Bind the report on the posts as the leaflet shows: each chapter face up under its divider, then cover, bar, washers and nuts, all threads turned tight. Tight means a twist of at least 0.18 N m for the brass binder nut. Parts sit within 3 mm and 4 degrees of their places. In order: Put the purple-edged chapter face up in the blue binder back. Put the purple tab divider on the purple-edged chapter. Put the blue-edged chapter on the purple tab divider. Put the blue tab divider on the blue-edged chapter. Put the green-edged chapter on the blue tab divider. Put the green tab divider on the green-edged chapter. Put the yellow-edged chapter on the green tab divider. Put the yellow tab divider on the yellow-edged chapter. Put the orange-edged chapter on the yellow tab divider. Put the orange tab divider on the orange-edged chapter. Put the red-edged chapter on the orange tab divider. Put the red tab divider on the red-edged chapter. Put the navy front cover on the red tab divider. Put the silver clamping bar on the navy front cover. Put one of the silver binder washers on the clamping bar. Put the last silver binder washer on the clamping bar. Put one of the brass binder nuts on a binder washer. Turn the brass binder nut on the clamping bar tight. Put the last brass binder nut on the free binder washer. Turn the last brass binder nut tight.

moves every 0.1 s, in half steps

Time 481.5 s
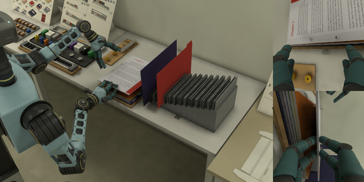C541 R452781582561517577511402513002t518490631i519509631m481509631r481490631e416774462 L446773633553584485440525424111t519566631i519434631m481434631r481566631e358746595

R498504499465500527500
R479506482475498518500
R469506462485498508500t500502499i500499500m500499500r500502499
R484498442485496487500
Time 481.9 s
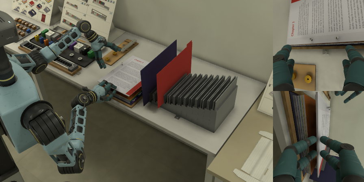C541 R449783579558533574520406527005t518489631i519511631m481511630r481489631e414774463 L446774633553584485440524424111t519566631i519434631m481434631r481566631e358746595

R517486432480494468500r500503499
R549476431474492451500t500501500i500501500m500501500r500501500
R572470432470490441500t500499500
R583466433466488436500t500499501r500499501
